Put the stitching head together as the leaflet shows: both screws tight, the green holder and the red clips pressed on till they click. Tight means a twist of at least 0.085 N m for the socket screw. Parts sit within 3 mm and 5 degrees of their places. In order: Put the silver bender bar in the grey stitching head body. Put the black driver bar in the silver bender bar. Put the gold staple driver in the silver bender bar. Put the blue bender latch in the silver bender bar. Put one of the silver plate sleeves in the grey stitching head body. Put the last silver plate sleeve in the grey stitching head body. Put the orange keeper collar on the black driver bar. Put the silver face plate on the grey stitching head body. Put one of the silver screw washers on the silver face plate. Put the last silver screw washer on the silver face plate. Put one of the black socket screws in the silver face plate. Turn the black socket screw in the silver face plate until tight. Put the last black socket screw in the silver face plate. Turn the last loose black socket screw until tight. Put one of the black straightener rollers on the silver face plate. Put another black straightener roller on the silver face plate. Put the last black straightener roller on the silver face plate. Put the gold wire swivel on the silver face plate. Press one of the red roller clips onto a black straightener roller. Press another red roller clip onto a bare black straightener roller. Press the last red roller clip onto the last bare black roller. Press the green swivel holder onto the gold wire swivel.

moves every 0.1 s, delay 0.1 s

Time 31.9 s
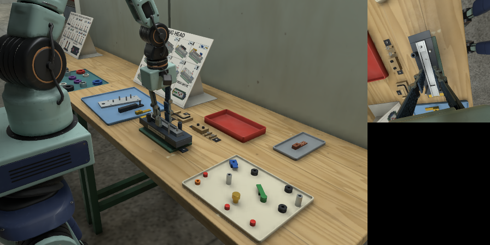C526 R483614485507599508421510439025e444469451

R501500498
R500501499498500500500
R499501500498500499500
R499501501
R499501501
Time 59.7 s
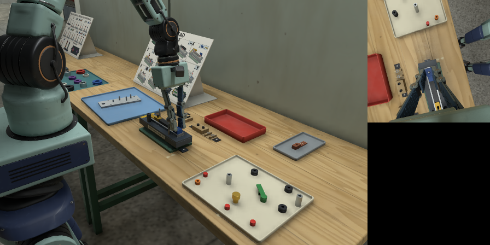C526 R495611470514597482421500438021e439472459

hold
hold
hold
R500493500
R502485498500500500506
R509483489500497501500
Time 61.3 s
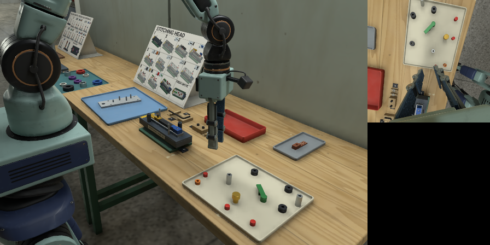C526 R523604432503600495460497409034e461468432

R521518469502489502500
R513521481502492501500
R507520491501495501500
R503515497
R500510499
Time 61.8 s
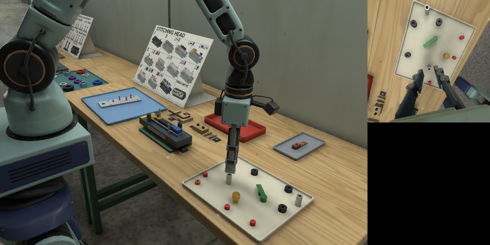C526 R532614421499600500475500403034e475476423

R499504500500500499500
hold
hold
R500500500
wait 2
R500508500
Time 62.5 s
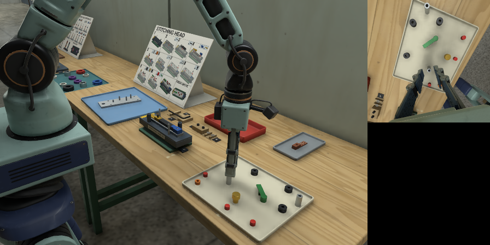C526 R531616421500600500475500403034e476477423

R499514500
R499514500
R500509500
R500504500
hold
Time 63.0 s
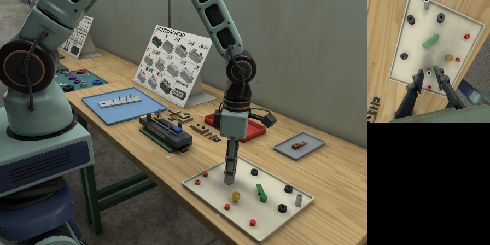C526 R531621421500600500475500403034e480480424

hold
R500500500500500500477
hold
hold
hold
hold
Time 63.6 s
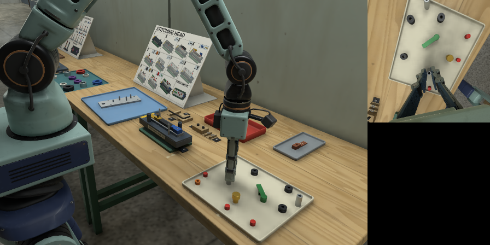C526 R531622421500600500475500403012e480480424

hold
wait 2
R500490500
R499478501500499500500
R494465508500496500500
R489459517500492500500
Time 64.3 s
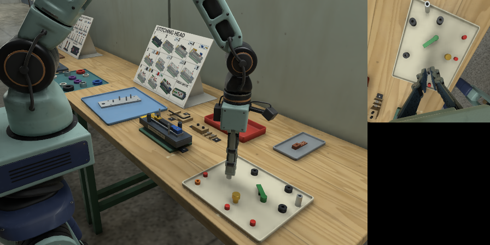C526 R530613422500600500478500403012e474475423

R482463528500489500500
R474474537500488501500
R472483543500486501500
R471488546500484501500
R471492547500484501500
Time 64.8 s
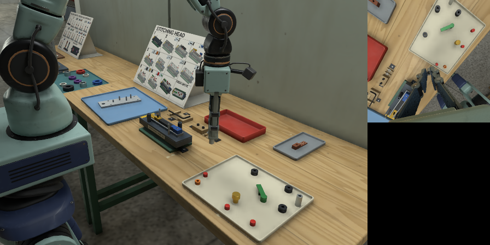C526 R519599440501600500499500400012e460467426

R471496547500483500500
R470499547500483500500
R470499548501483501500
R470499548501483501500
R471500547500483500500
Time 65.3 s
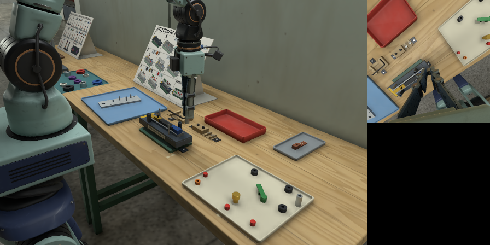C526 R502598466500600500532500405012e451464432

R470500547500484500500
R470500547501486501500
R470500545501488501500
R472500541500489500500
R478502534500492500500
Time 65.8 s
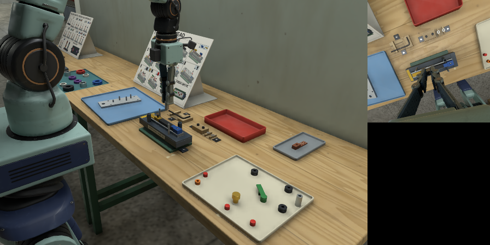C526 R486598492500600499556499417012e448466441

R485506526501495501500
R494508513
R499508503
R500505500
hold
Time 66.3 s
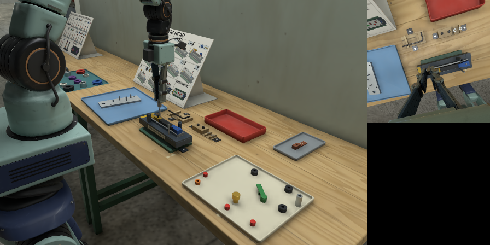C526 R480601501500600500561500421012e448469448

hold
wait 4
R500501499500499500500
R500502498
R500503498
R500505499
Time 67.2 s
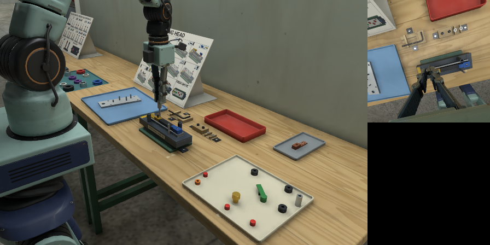C526 R480602501500600500562500422012e448469448

R500509499
R500513500
R500516500
R500517500
R500514500
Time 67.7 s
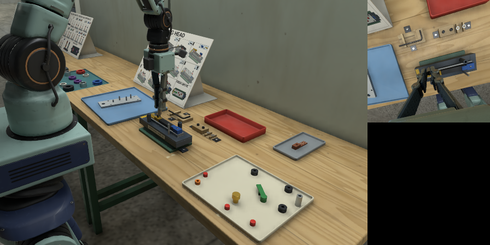C526 R480609500500600500562500422012e451472452

R500509500
hold
hold
R500501500500500500509
hold
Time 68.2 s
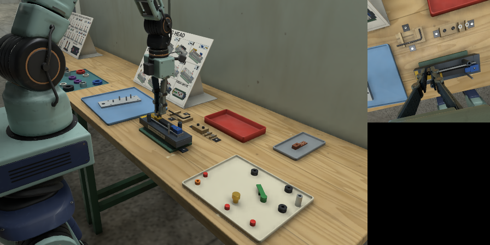C526 R480611500500600500562500422012e452473453

hold
hold
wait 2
R500492500
R501483498500500500512
R508477490500502500500
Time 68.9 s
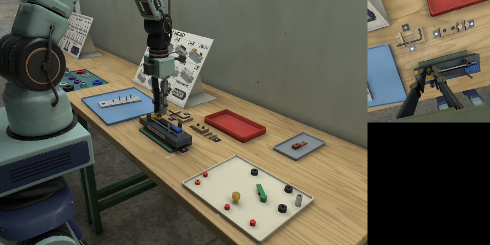C526 R480609500500600500562500422022e451471451

R516476481500504500500
R526484471500505500500
R532494463500506500500
R536499460500507500500
R536499461499507500500
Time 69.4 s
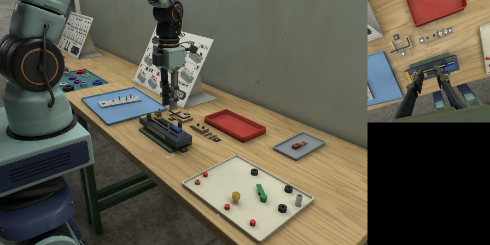C526 R491601488500600500556500417034e451467442

R535498461499508500500
R536499461500509500500
R536499461500510500500
R535500460499510500500
R535500459499510499500
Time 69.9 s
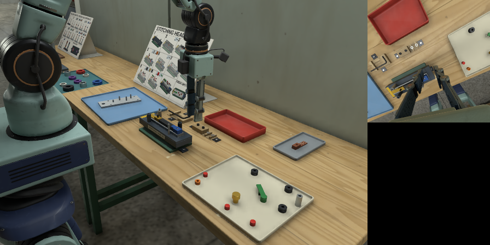C526 R513600464499600501540501408034e460468433

R536500460500510499500
R535500461500511500500e518507486
R535500461499511500500e519508486
R536500461499510499500
R536500462500510499500
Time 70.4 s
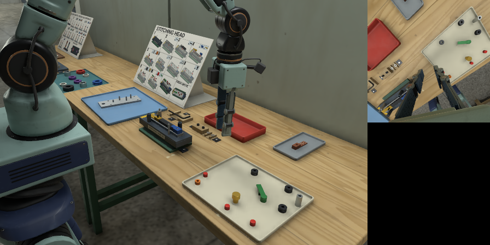C526 R532600442500600500521500402034e470472425

R536500461500510500500
R537501459500510500500
R536502460500509499500
R535503461499509499500
R535506462499508499500
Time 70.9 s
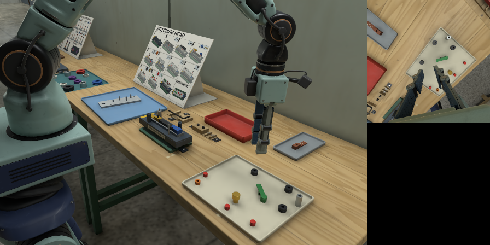C526 R550601422499600501504501400034e479479420

R534512464500507499500
R529518466500507499500
R523522471500505499500
R515524481500504499500
R507523491500503499500
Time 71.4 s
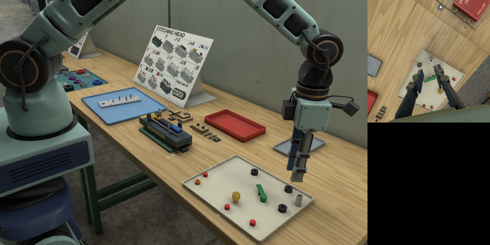C526 R568610402499600500490500400034e494495411

R503517497
R501511499
hold
hold
hold
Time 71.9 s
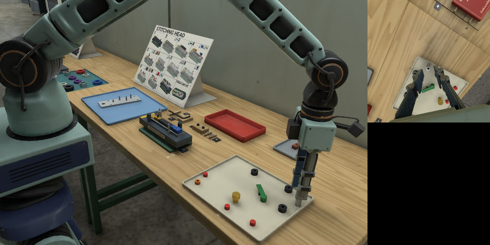C526 R569616400500600500488500401034e496498411

R500500500
hold
hold
R499507500
R499513500
R499514500
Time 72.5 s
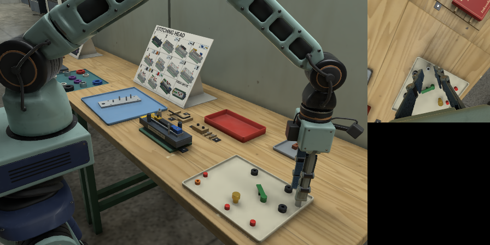C526 R569618400500600500488500401034e496498411

R500509500
R500505500
hold
hold
R500499500500500500477
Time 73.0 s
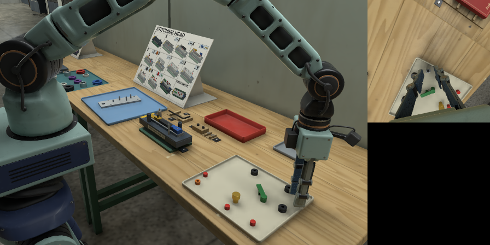C526 R569622400500600500488500401034e498500410

hold
hold
hold
hold
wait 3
R500490500
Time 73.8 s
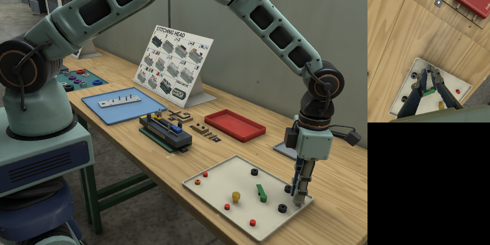C526 R569622400500600500488500401013e498500410

R498478501
R492464507500497500500
R485456514500494500500
R476460523500492500500
R467471530500491501500
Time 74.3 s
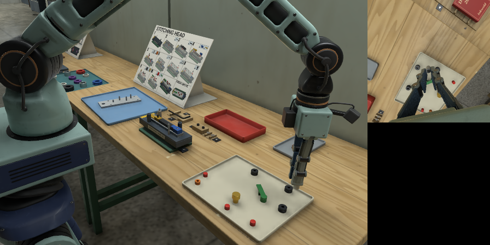C526 R564605404501600500494500400013e488486413

R462481533499490501500
R460488535499489501500
R458494537500488501500
R458497536500487501500
R458499537500486501500
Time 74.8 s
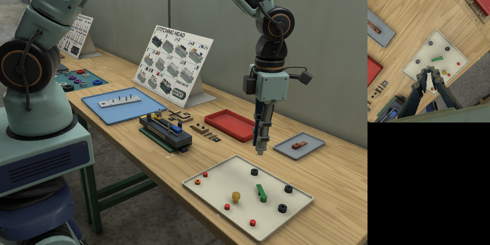C526 R543597423501600500515499401013e471472420

R459499537500486501500
R458500536501487501500
R457501535501487501500
R458501535500487501500
R458501537500488501500
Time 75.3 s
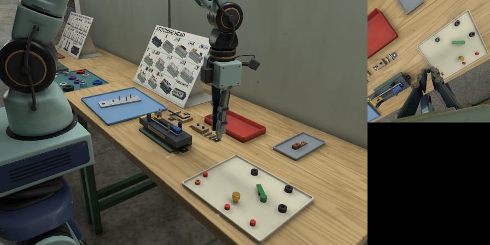C526 R522597441501600500538500407013e460466423

R457500537500489501500
R457500536500489501500
R459499533500491501500
R462499531501492501500
R470502525501494501500
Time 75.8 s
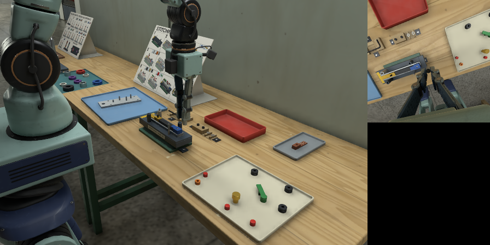C526 R496597463500600499558499418013e447462428

R479506519500497500500
R489509511
R497509503501499501500
R500505499
R500502499
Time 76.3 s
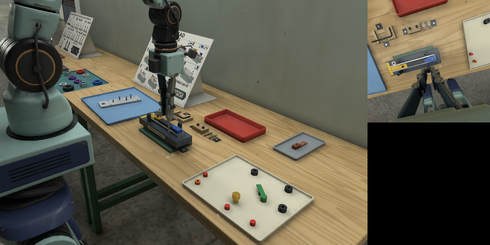C526 R488601470500600500562500421013e447463431

hold
hold
hold
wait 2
R500501500
R500502499
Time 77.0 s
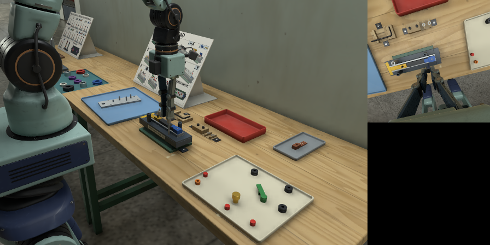C526 R488601470500600500562500421013e448463431

R499503499
R499505500
R500509500
R500513500
R500517500
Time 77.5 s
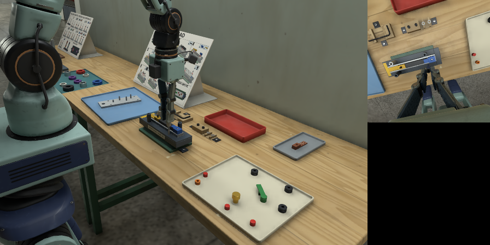C526 R488605470500600500562500421013e450464433

R499518500
R500514500
R500509500
R500504500
hold
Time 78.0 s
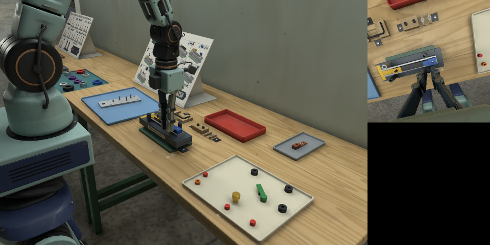C526 R488612470500600500562500421013e454467437

R500501500
hold
R500501500500501500508
hold
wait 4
R501492500
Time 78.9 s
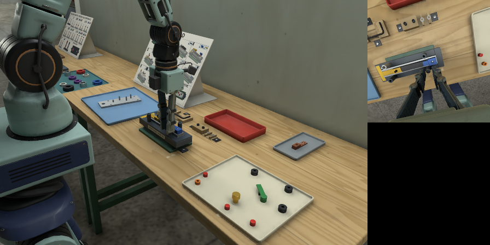C526 R488612470500600500561500421021e455467437

R502484498500501500507
R505477489500507500500
R510475479500515500500
R516483467500525500500
R519495459499532500500
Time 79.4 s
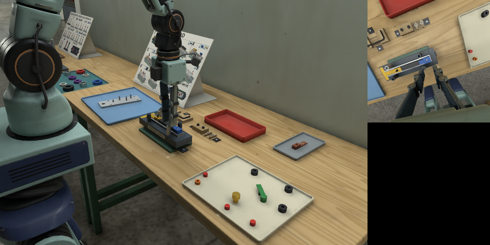C526 R491602463501600501547500412028e448462429

R520501457499535501500
R519501457500536500500
R518501459500537500500
R518502461499537500500
R519508462499536500500
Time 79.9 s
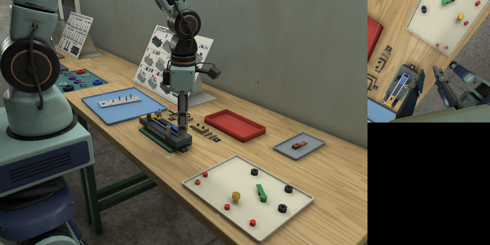C526 R501602442500600501488501401028e449462425

R518515463499535500500
R516524467499532499500
R513530473499529499500
R508530482500521499500
R504525491500514499500
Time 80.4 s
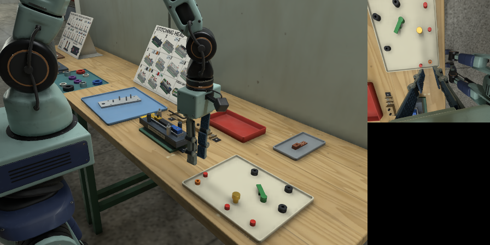C526 R509612423500600500430500428028e462468425

R500517497499507499500
R499510499499502500500
R499505500500500500500
hold
hold
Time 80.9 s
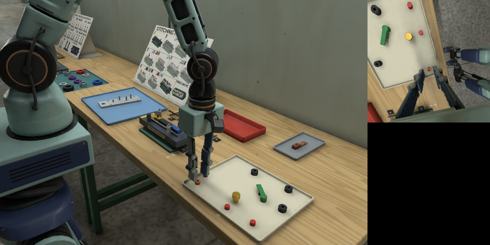C526 R510620420500600500421500438028e470472426

hold
hold
R499507500
R499514500
R499513500
R499508500
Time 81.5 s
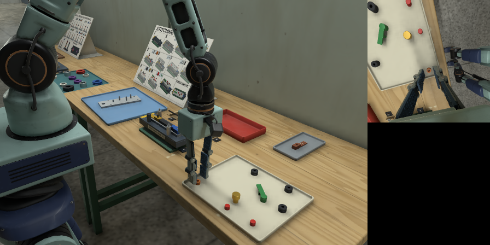C526 R510623420500600500421500438028e472474426

R499504500
hold
hold
R500500500500500500483
hold
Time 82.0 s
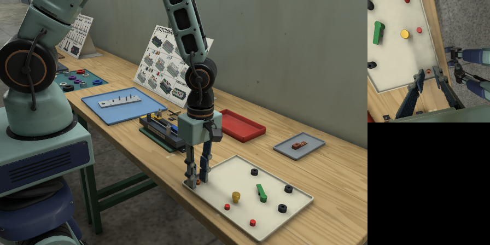C526 R509626420500600500422500438028e474475425

hold
hold
hold
hold
R500490500
R500478502
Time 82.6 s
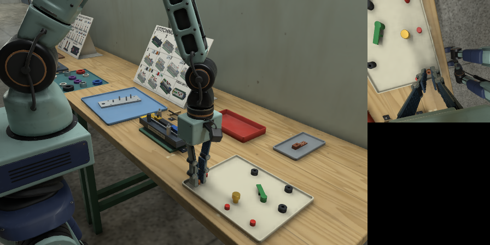C526 R509626420500600500422500438014e474475425

R497467509
R492462517
R486467531
R481477543
R480485548
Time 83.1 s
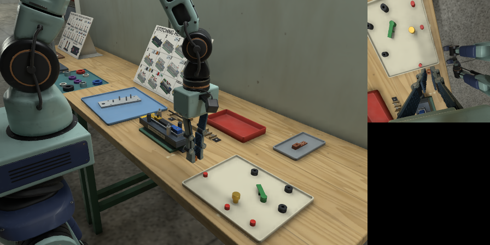C526 R505608431501600500422500438014e454465429

R480489549
R479494548
R477498550
R478500551
R479500551
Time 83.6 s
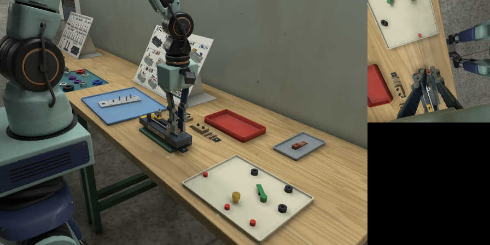C526 R494604455500600499421500438014e446463436

R479500551e494503515
R479500548e494504515
R481500543
R483500538
R487502529
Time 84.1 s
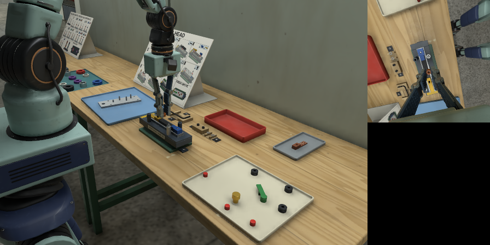C526 R483604482500600499422500438014e441466446

R491506519
R495508510
R499507503
R500504500
hold
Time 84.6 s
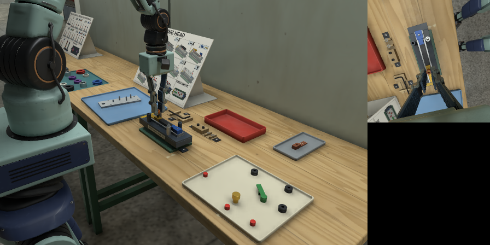C526 R478607491500600499422500438014e441469452

hold
hold
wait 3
R500501501500501500500
R499502502
R499503502
